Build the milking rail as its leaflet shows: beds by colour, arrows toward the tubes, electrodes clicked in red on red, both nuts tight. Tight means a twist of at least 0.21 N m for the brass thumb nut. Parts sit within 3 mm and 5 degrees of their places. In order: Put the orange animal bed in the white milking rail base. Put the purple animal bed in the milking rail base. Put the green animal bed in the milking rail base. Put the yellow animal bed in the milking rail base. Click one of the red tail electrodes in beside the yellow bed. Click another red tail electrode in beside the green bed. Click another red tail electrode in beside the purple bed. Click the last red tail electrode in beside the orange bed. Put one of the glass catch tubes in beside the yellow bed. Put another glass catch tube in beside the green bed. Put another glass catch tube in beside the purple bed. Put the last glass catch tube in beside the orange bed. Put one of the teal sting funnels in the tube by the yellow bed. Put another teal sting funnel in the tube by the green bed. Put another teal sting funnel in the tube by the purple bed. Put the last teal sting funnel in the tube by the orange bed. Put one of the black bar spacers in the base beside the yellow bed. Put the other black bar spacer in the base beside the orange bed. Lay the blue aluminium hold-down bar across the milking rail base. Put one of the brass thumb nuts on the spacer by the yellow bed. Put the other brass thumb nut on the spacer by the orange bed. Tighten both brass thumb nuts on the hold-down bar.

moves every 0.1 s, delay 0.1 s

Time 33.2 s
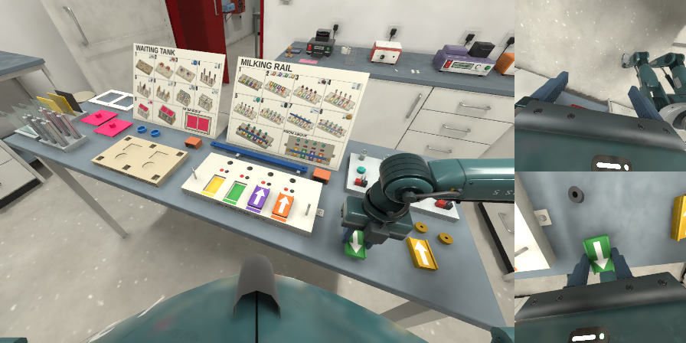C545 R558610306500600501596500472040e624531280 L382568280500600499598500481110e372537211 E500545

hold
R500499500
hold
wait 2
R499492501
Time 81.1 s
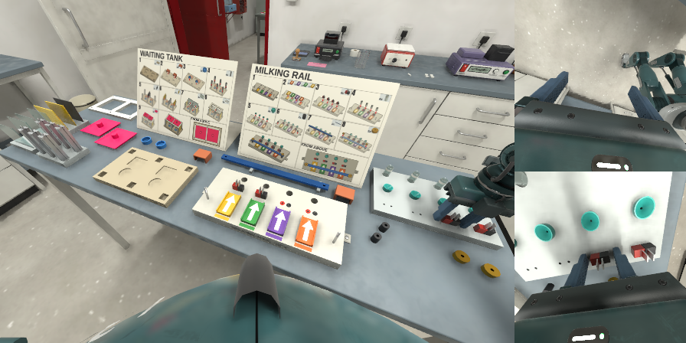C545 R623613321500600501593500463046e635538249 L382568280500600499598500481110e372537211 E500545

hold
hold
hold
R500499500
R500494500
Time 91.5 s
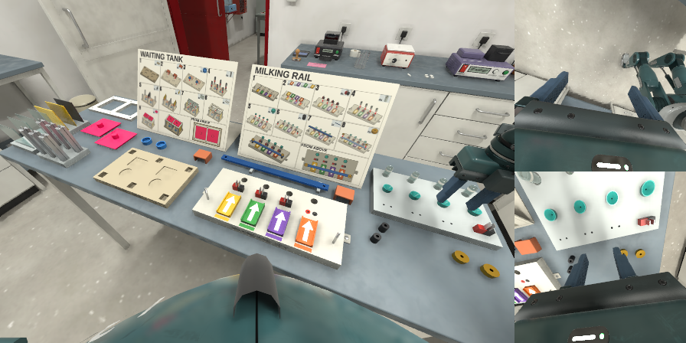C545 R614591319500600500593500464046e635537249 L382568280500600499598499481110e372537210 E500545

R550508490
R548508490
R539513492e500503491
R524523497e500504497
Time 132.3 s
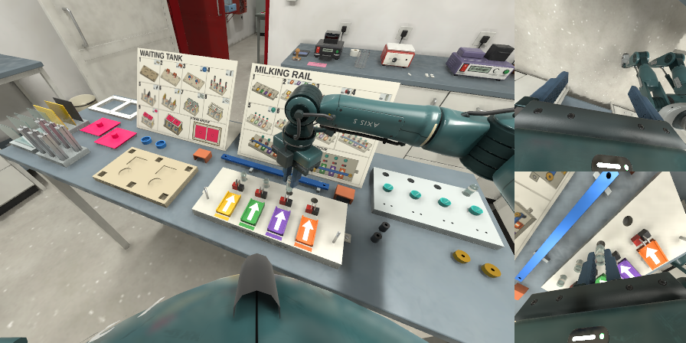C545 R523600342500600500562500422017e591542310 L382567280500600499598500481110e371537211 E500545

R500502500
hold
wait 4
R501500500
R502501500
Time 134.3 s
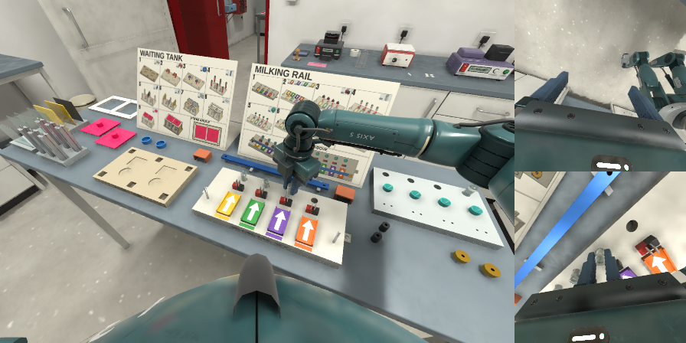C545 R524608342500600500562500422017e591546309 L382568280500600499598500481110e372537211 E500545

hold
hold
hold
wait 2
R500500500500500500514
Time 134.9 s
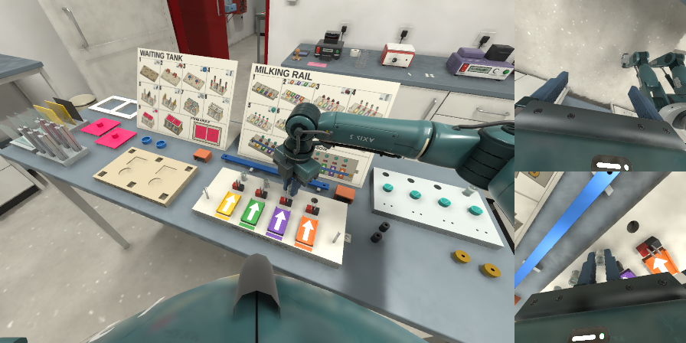C545 R524608342500600500562500422017e591547309 L382568280500600499598500481110e372537211 E500545

R500500500500500500511
hold
R500500500
R500495500
R499487500
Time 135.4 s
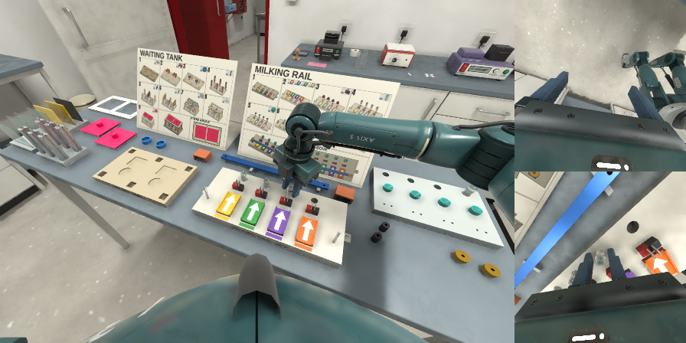C545 R524608342500600500562500422028e591547309 L382568280500600499598500481110e372537211 E500545

R504478500500500500505
R514472501
R530477502
R545489502
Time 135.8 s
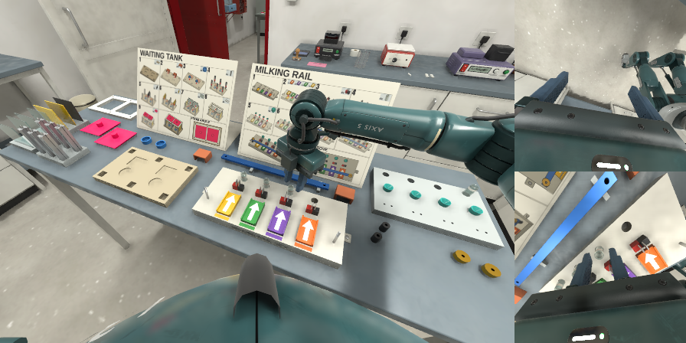C545 R527600342500600500562500422033e594543308 L382568280500600499598499481110e372537211 E500545

R554497502
R555499502
R553498502
R551496500
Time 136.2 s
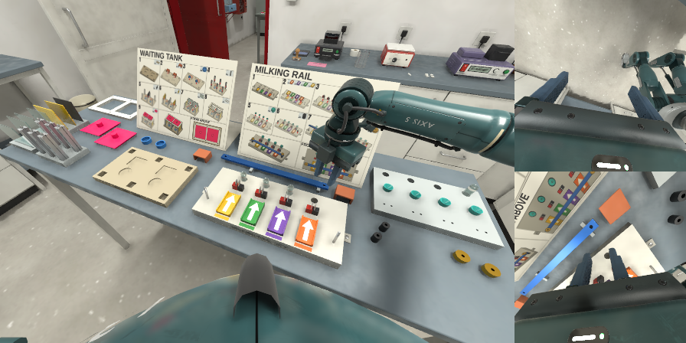C545 R548597343500600500562500422033e608541298 L382567280500600499598499481110e371537211 E500545

R551496499e526493473
R552498498
R552499498
R552500499
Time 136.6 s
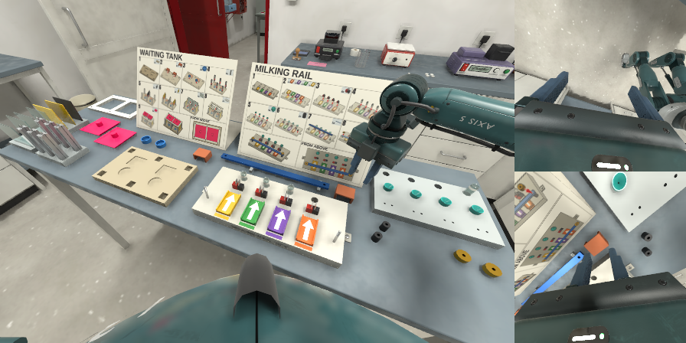C545 R570595343500600500562500422033e620538287 L382567280500600499598499481110e371537211 E500545

R552502500
R552503500
R552503500
R552502501
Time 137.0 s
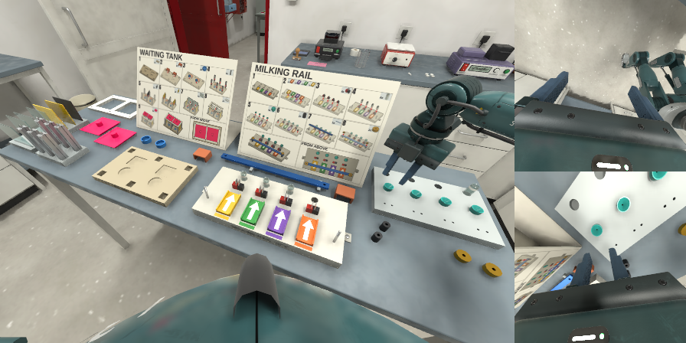C545 R590595343500600500562500422033e627539276 L382567280500600499598500481110e371537211 E500545

R553500501
R553498500
R553497501e504495491
R552497502
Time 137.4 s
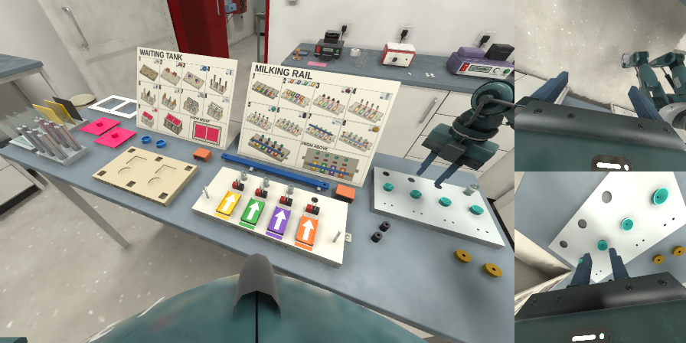C545 R613596343500600500562500422033e630539269 L382567280500600499598500481110e371537211 E500545

R553498503
R553500503
R549504502
R540510501
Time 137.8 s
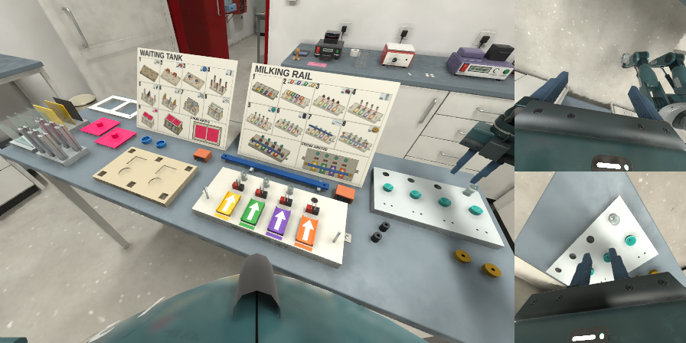C545 R639595344500600500562500422033e630538270 L382567280500600499598500481110e371537211 E500545

R526515501
R511517500
R502514500
hold
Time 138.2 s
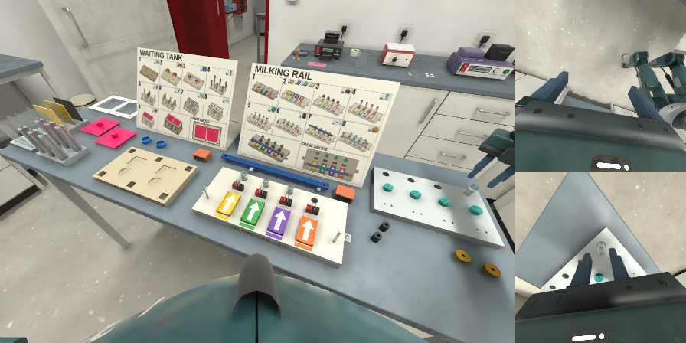C545 R651600344500600500562500422033e628540273 L382567280500600499598500481110e371537211 E500545

R499501500
hold
hold
hold
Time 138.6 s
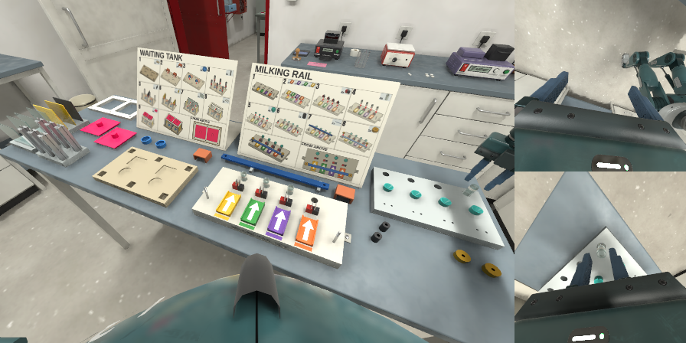C545 R651602344500600500562500422033e628540273 L382567280500600499598500481110e372537211 E500545

R500507499
R499513498
R499515498
R499513499
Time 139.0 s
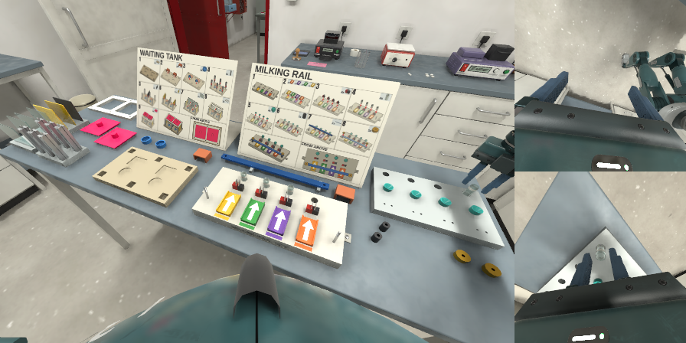C545 R650606343500600500562500422033e628541273 L382567280500600499598500481110e371537211 E500545

R500509500
hold
hold
R500499500500500500481
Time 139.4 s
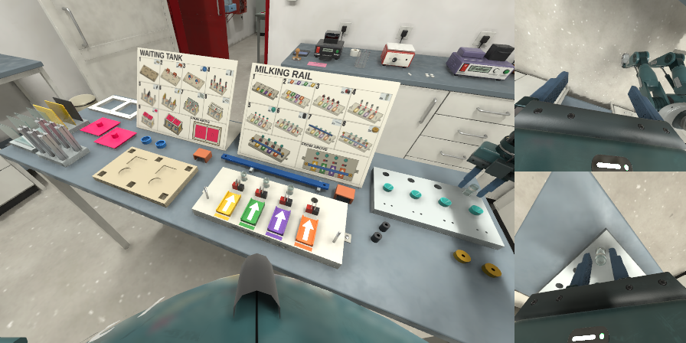C545 R650609343500600500562500422033e628542273 L382567280500600499598500481110e371537211 E500545

hold
R500500500
hold
R500500499500500500494
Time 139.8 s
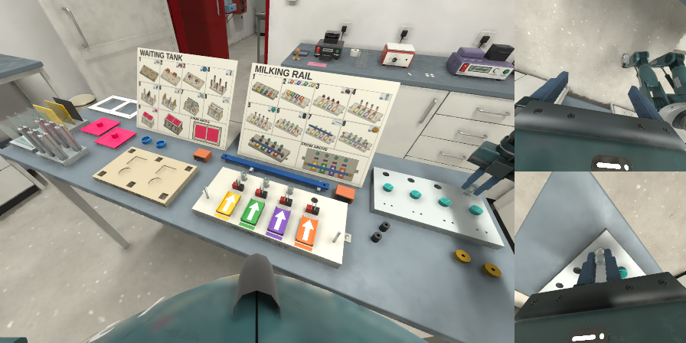C545 R650609343500600500562500422017e628542273 L382567280500600499598500481110e371537211 E500545

hold
R500499500
R500493500
R500487500
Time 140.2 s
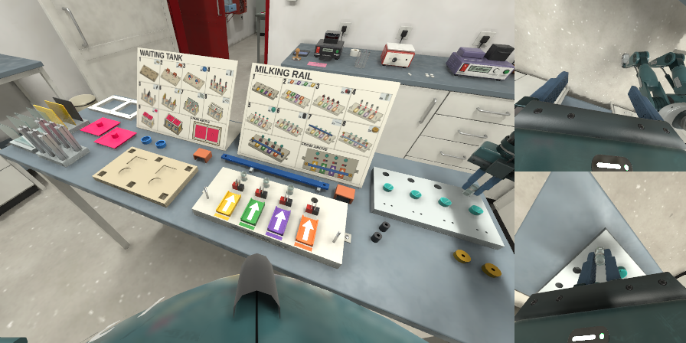C545 R650608343500600500562500422017e628542272 L382567280500600499598500481110e371537211 E500545

R500484500
R500485500
R501491500
hold
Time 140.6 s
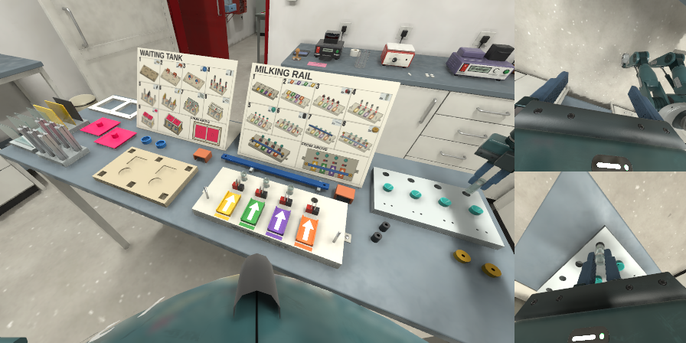C545 R650602343500600500562500422017e629541272 L382567280500600499598500481110e371537211 E500545

hold
hold
R498492500
R493485500
R479484499
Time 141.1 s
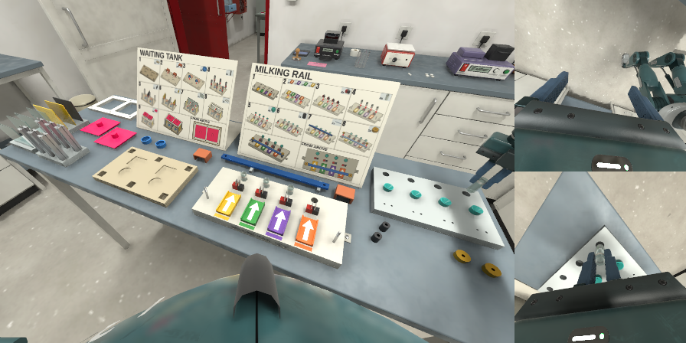C545 R650601343500600500562500422017e629540272 L382567280500600499598500481110e371537211 E500545

R464487497
R453492497
R448497496
R447499497e501498499
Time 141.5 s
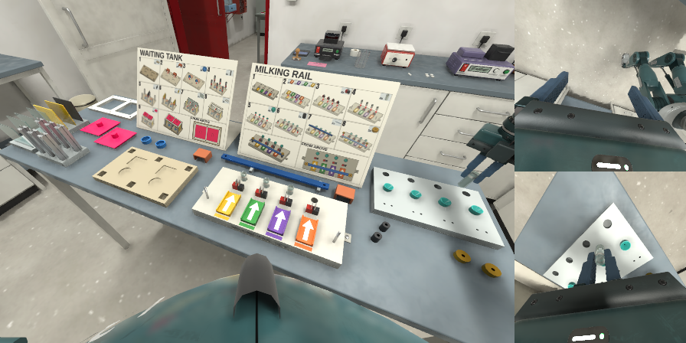C545 R637595342501600500562500422017e631539268 L382567280500600499598500481110e371537211 E500545

R449498499e499496503
R449499499
R449500497
R449498496
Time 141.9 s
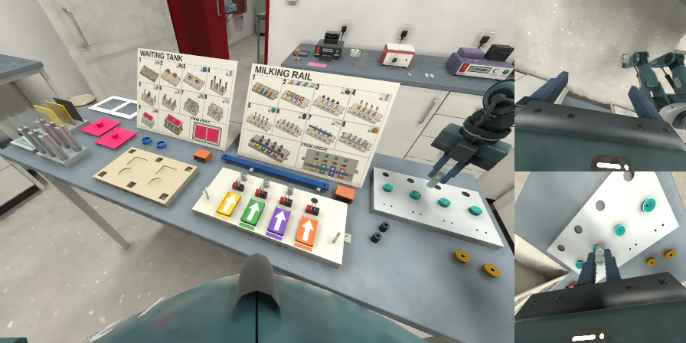C545 R614595341501600500562500422017e630538268 L382568280500600499598500481110e372537211 E500545

R448496497
R448496496
R448498494
R449499494
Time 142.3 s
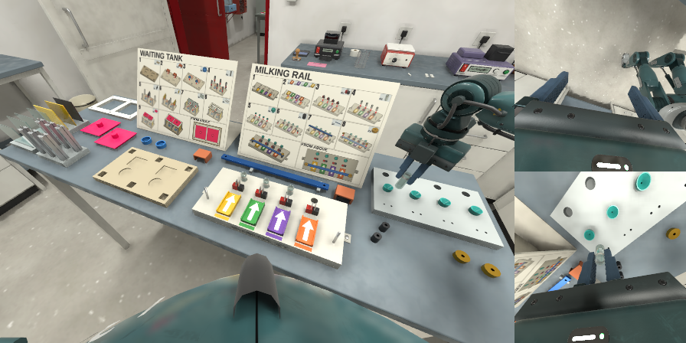C545 R592593340500600500562500422017e628539274 L382568280500600499598500481110e372537211 E500545

R450499494e487497523
R450498495
R450497495
R449496495
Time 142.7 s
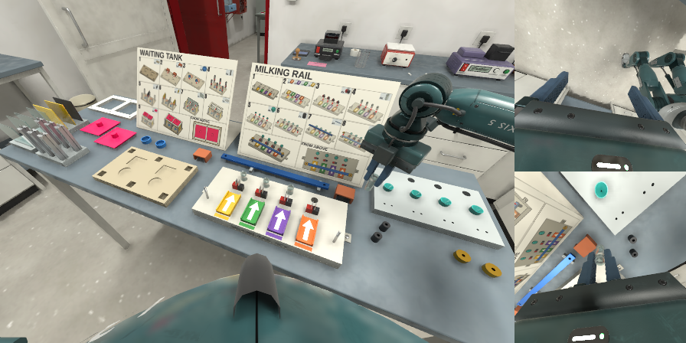C545 R570592337500600500562500422016e622538283 L382567280500600499598500481110e371537211 E500545

R449496495
R451499497
R457504498
R473513500
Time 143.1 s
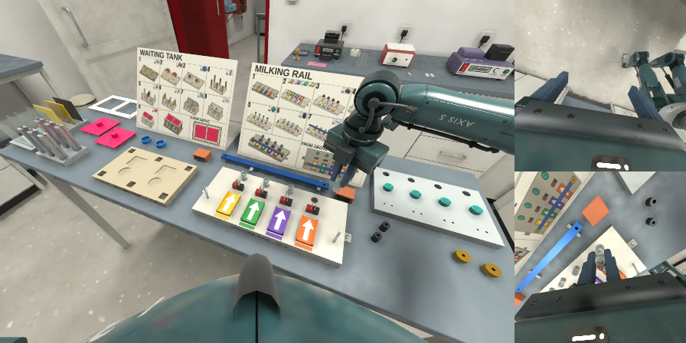C545 R548591335501600500562500422016e612538296 L382567280500600499598500481110e371537211 E500545

R488520501
R496519501
R498514500
hold
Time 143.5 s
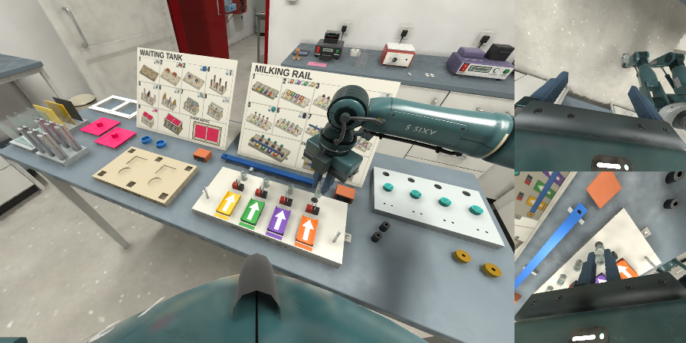C545 R541597335500600500562500422016e607541300 L382567280500600499598500481110e371537211 E500545

R500502500
hold
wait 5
R499501501
R499505501
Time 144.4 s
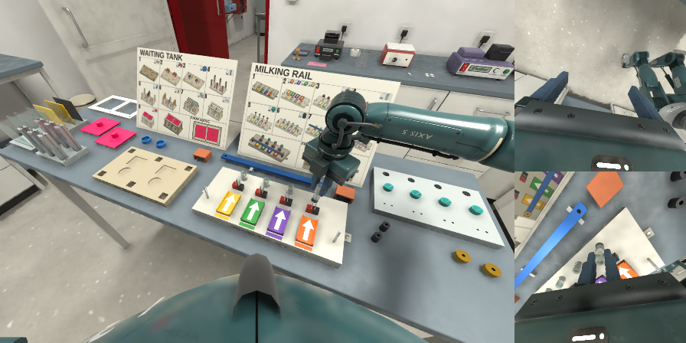C545 R540600335500600500562500422016e607542300 L382567280500600499598500481110e371537211 E500545

R499509500
R499508500
R499507500
R499508500
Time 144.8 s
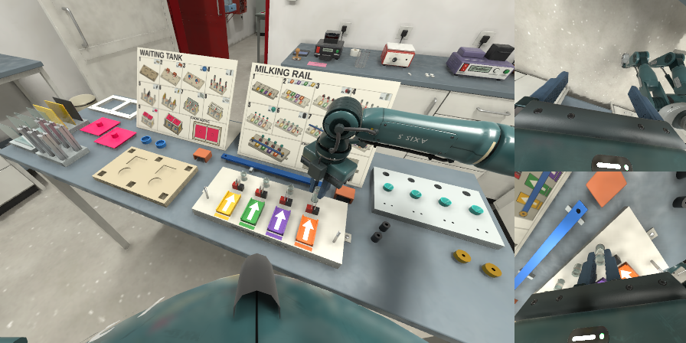C545 R540603336500600500562500422016e606543300 L382567280500600499598500481110e371537211 E500545

R500510499
R500510499
R500508500
R500507500
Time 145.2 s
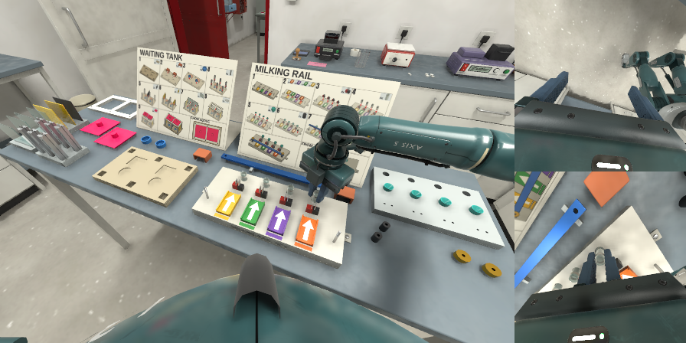C545 R540607335500600500562500422016e606545300 L382567280500600499598500481110e371537211 E500545

R500505500
R500503500
hold
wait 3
R500502501500500500515
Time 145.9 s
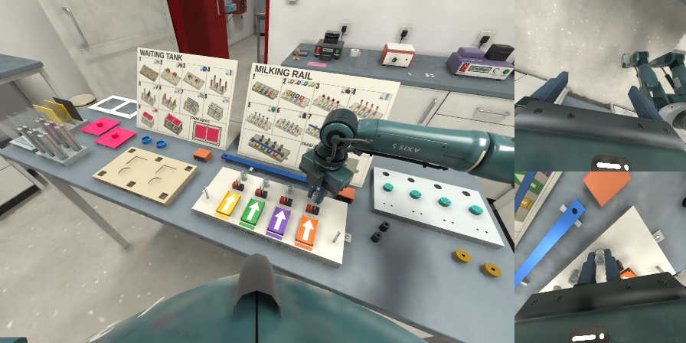C545 R540608335500600500562500422016e606546300 L382567280500600499598500481110e371537211 E500545

R500502501500500500511
hold
hold
R500495500
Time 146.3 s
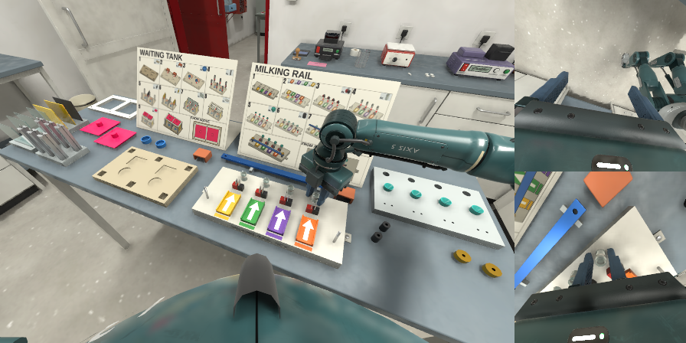C545 R540609336500600500562500422027e606546300 L382567280500600499598500481110e371537211 E500545

R501487501
R505476502500500500512
R510467501e507482496
R523469504
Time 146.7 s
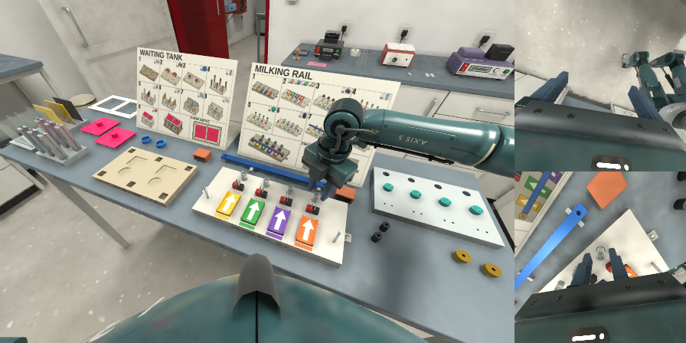C545 R541601336500600500562500422036e606544300 L382567280500600499598500481110e371537211 E500545

R538482509
R550496512
R554504511
R553507510
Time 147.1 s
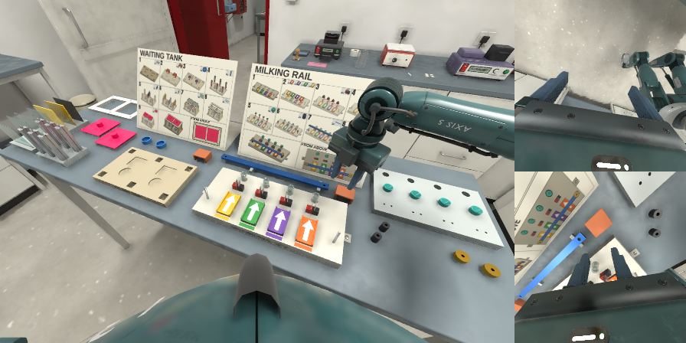C545 R558595340500600500562500422039e615540293 L382568280500600499598500481110e372537211 E500545

R552508510
R552509511
R554509512
R549509511
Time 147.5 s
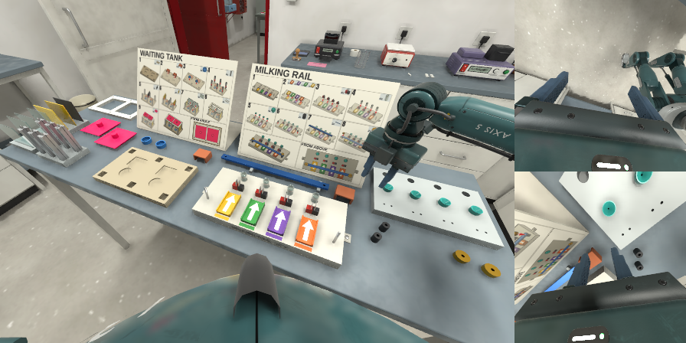C545 R581599344500600500562500422039e622541283 L382568280500600499598500481110e372537211 E500545

R540512509
R526516506
R512519503e501501498
R503515500
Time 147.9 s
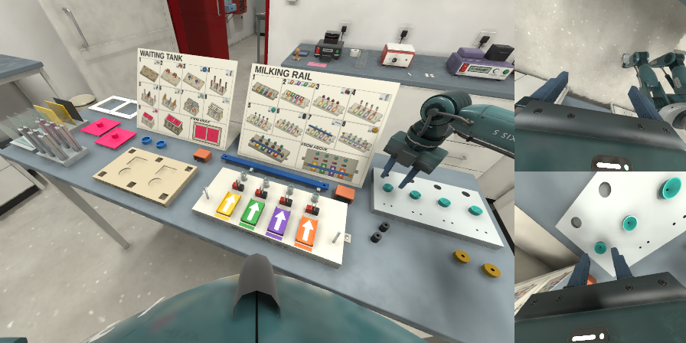C545 R596605348500600500562500422039e625542279 L382568280500600499598500481110e371537211 E500545

R500507500
hold
R499500500
hold
hold
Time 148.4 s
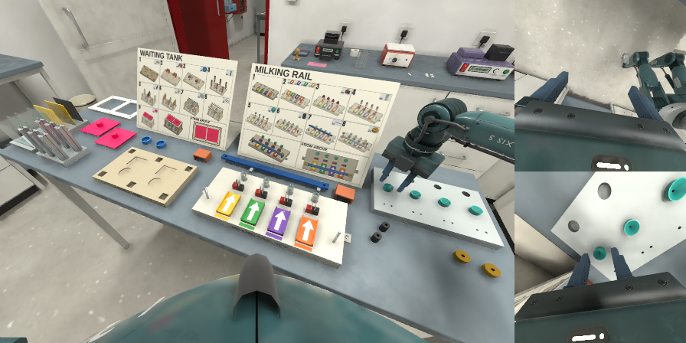C545 R596608348500600500562500422039e625542279 L382567280500600499598500481110e372537211 E500545

hold
R499503500
R498507500
R498509499
R499509499
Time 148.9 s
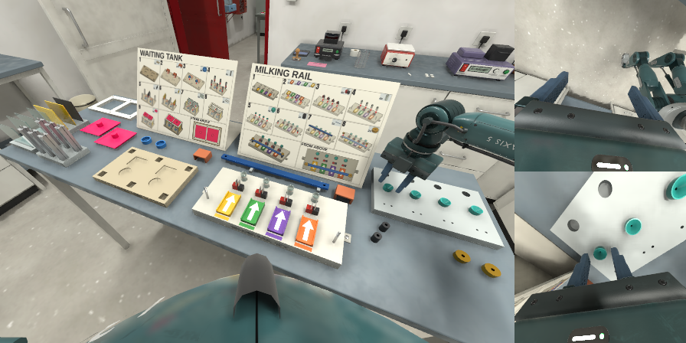C545 R596609348500600500562500422039e625543279 L382567280500600499598500481110e372537211 E500545

R500506499
R500502500
hold
R500500500501500500480
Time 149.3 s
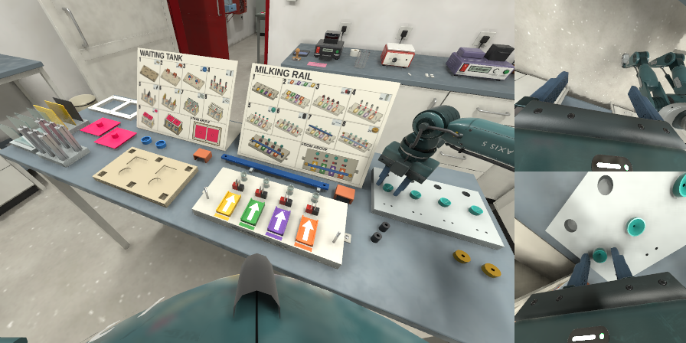C545 R595612347500600500562500422039e625543279 L382567280500600499598500481110e371537211 E500545

hold
hold
hold
R500499500499500500492
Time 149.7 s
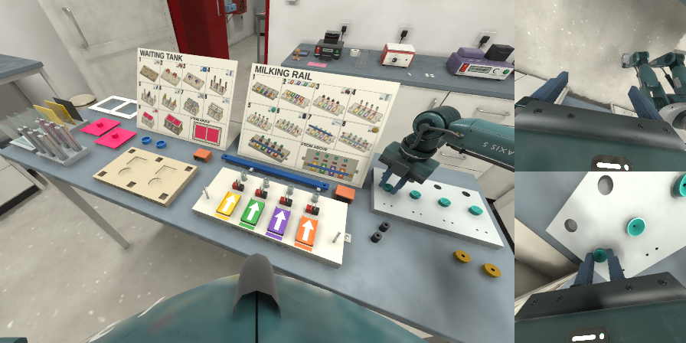C545 R595612347500600501562501422024e625543279 L382567280500600499598500481110e372537211 E500545

R500494500
R500489501
R500486501501500500504
R500486501
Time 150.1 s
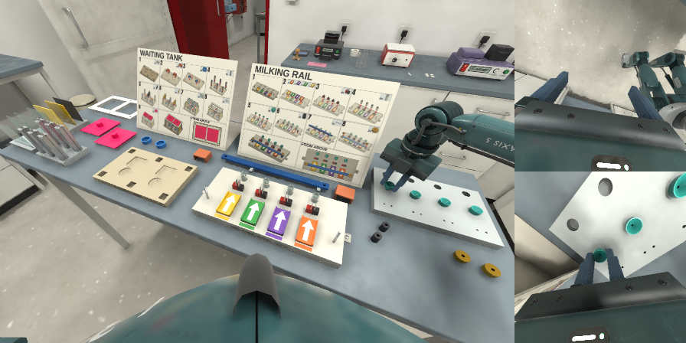C545 R596609347500600500562500422024e625543279 L382567280500600499598500481110e372537211 E500545

R501492500
R500497500
R500500500
hold
hold
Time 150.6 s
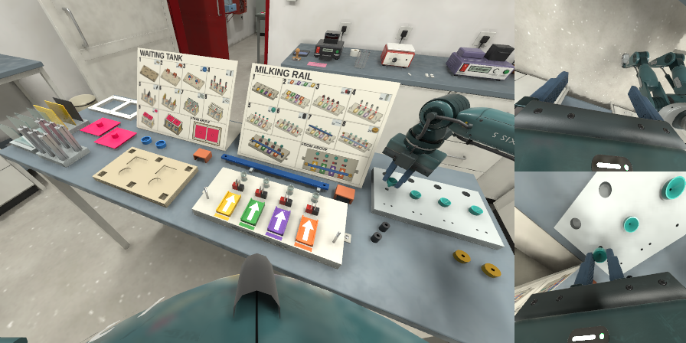C545 R596605348500600501562501422024e625542279 L382567280500600499598500481110e372537211 E500545

hold
R497492500
R492483501
R477480502
R461484503
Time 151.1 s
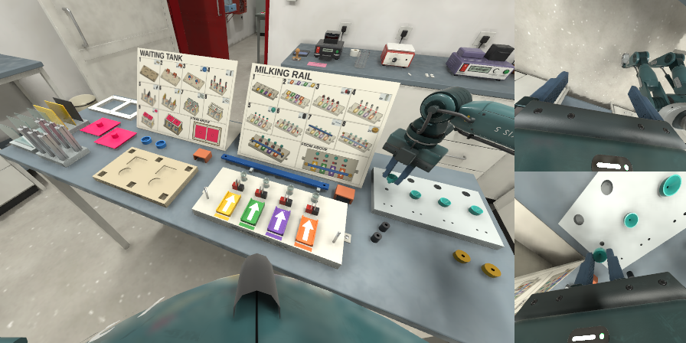C545 R594602348500600501562501422024e625541279 L382567280500600499598500481110e371537211 E500545

R451489505
R446492505499500500500
R445494505
R445495504e474495529
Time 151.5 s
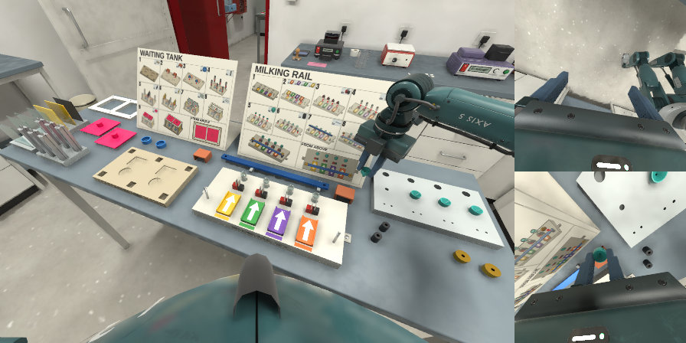C545 R572596350500600500562500422023e618540288 L382567280500600499598500481110e371537211 E500545

R446494504e472495527 Le499499500
R447493503
R447495503
R446496503
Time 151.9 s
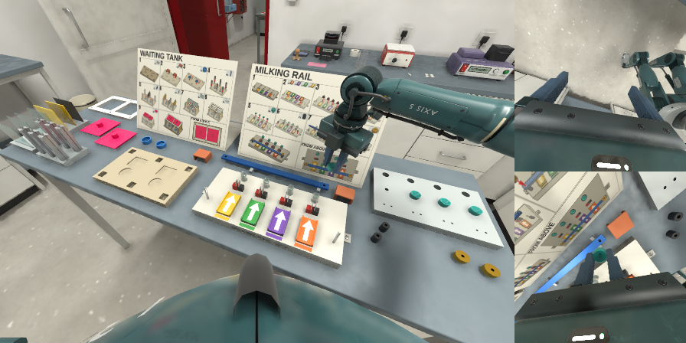C545 R548594351500600500562500422023e606539300 L382568280500600499598500481110e371537211 E500545

R446495503
R447495503
R447495504
R447494504
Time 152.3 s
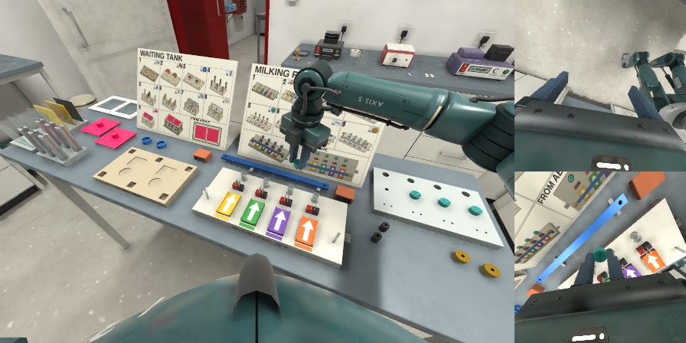C545 R528592352501600500562500422023e590539310 L382568280500600499598500481110e372537211 E500545

R447494503
R448495502
R449497502
R453502502
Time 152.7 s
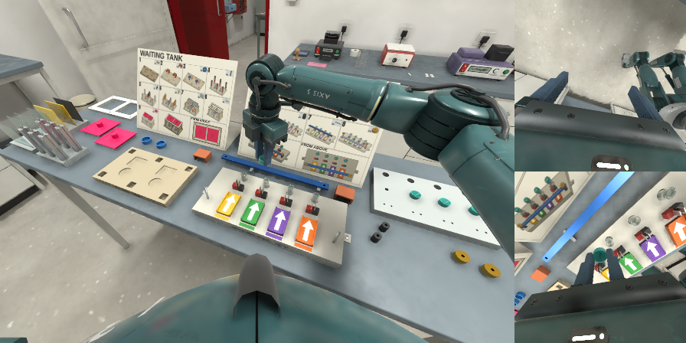C545 R502590354500600500562499422023e570537316 L382568280500600499598500481110e372537211 E500545

R470512502
R487521501
R497520501
R500514501
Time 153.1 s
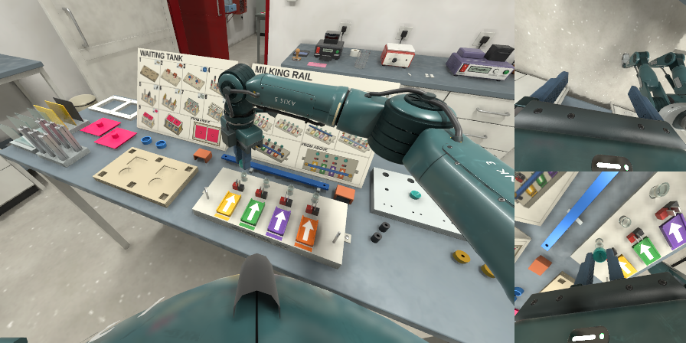C545 R491596354500600500562500422023e556539317 L382568280500600499598500481110e372537211 E500545

R500507500
hold
R501500500
hold
hold
